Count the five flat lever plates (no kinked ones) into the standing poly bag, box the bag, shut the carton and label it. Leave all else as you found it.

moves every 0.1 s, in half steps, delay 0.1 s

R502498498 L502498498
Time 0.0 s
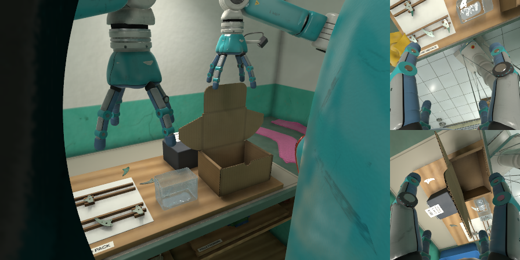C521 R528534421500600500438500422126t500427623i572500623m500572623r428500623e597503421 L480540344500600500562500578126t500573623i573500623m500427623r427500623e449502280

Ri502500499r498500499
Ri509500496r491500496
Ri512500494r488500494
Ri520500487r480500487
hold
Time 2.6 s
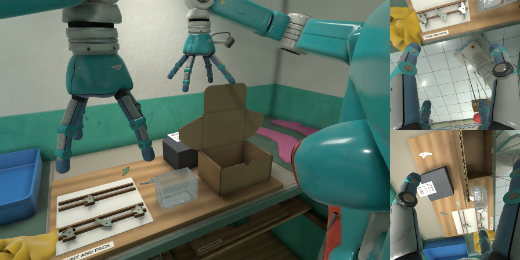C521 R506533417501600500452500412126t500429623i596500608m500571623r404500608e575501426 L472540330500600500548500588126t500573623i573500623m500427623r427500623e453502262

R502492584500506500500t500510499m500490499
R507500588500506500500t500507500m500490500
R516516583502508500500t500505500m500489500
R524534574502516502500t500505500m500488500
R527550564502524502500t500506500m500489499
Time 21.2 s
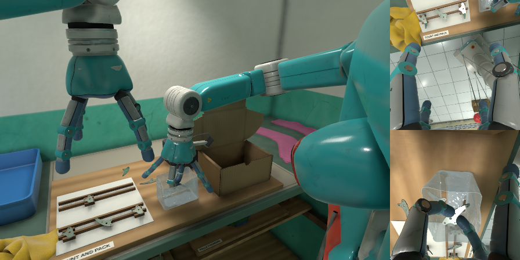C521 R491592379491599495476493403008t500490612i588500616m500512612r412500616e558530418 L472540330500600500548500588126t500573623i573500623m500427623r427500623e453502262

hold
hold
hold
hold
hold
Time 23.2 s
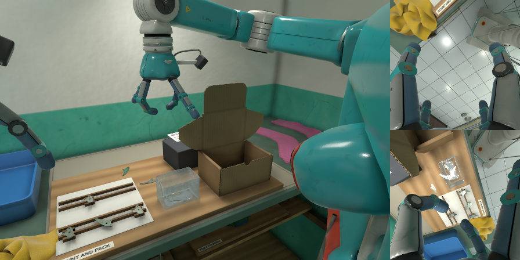C521 R485542376500600500436500423029t500478611i596500609m500521611r404500609e546500414 L450533294500600500580500560126t500573623i573500623m500427623r427500623e446496223

R501472492500514500500e505434490 L493496481500506500500
R500468496500516500500e516384479 L491492483500506502500
R500458500500522500500e523356460 L488492477500508502500
R502450500500528500500e524362444 L486494471500510500500e506486473
R500446500500530500500e521384436 L484492469500510500500e510480469
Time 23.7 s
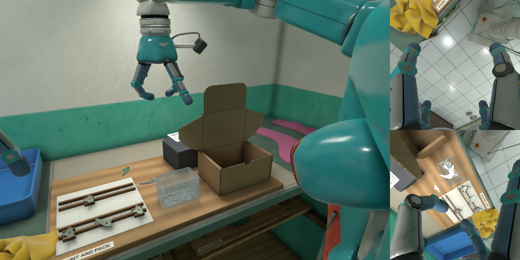C521 R484533376501600500424500435029t500478611i596500609m500521611r404500609e549476409 L446532289500600500584500554126t500573623i573500623m500427623r427500623e446495218

R500448502500530502500e517410439 L484492473500510500500e508488473
R500452504500526502500e514432445 L486492475500508500500
R500468502500516500500e507460465 L491492485500504500500
L498494494500502500500
hold
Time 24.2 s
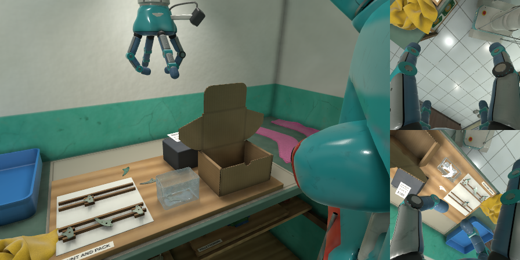C521 R484521376500600500410500456029t500478611i596500609m500521611r404500609e553453394 L442531282500600501588500547126t500573623i573500623m500427623r427500623e448492211

R502498502
hold
hold
hold
L504494498
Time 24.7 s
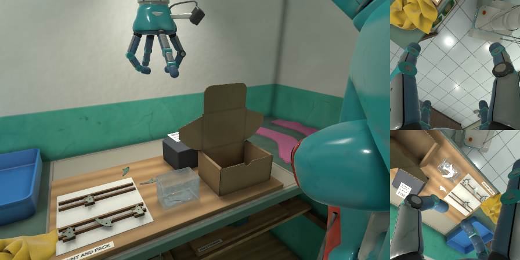C521 R484521376500600500410500456029t500478611i596500609m500521611r404500609e553453394 L442531282500600500588500547126t500573623i573500623m500427623r427500623e448492211

L504492498
hold
hold
hold
B499500498
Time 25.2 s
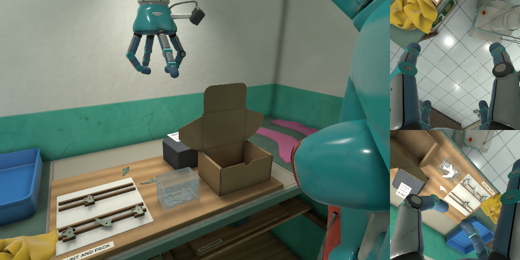C521 R484521376500600500410500456029t500478611i596500609m500521611r404500609e553453394 L442530282500600500588500547126t500573623i573500623m500427623r427500623e448492211

B493500490
B483500476
B474500462
L510494497 B465500449
R506496500500502500500 B458499436
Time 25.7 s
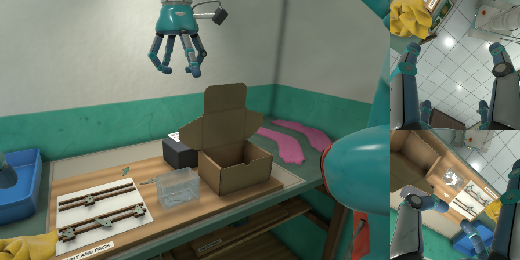C521 R498521377500600500407500462029t500478611i596500609m500521611r404500609e565453390 L450530285500600500591500541126t500573623i573500623m500427623r427500623e450492213

B453498426
L500498500 B450498416
B450498409
R502496498 L500496500 B452496407
B455495409
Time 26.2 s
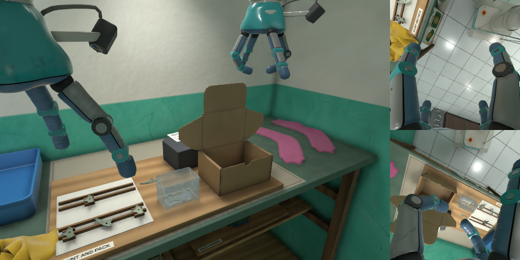C521 R540521372500600500401500484029t500478611i596500609m500521611r404500609e606453372 L473530293500600501598500520126t500573623i573500623m500427623r427500623e457492223

B460494416
B468492427
B477490441
B487489454
L498500502 B499488466
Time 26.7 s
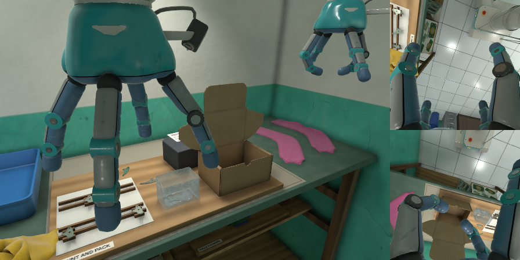C521 R569521366500600500400500501029t500478611i596500609m500521611r404500609e637453353 L490530301500600501600500503126t500573623i573500623m500427623r427500623e463492234

R498498502 L500498500 B513487473
R496500504500500500500 B528487480
L496500504 B540488484
B549488479
B556488473
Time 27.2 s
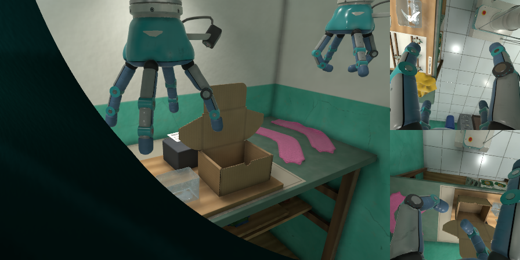C521 R581521386500600500402500519029t500478611i596500609m500521611r404500609e647453359 L492530335500600501599500485126t500573623i573500623m500427623r427500623e454492275

B558487472
B556487474
B549486481
R500494494 L500494494 B540485491
B528484502
